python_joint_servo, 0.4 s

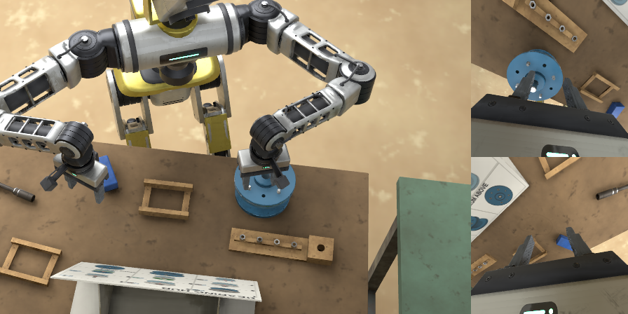R joints 88 67 -65 117 -79 111 -83, 362 -294 961, 0 0 -100, -72 -70 0, 65. L joints 98 31 -82 99 99 -101 65, 431 102 943, -1 0 -100, -8 -100 0, 56. Torso joints 304. Base. Camera 1249 -288 2466, -50 20 -84, 28 96 6
right.servo_j([1.538, 1.178, -1.128, 2.045, -1.384, 1.945, -1.445])
right.gripper.move(0.065)
left.servo_j([1.705, 0.542, -1.435, 1.725, 1.723, -1.755, 1.130])
left.gripper.move(0.056)
torso.move(0.304)
base.move(0.000, 0.000, 0.000)

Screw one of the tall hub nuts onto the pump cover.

left.servo_j([1.720, 0.453, -1.479, 1.589, 1.709, -1.723, 1.338])
left.gripper.move(0.037)
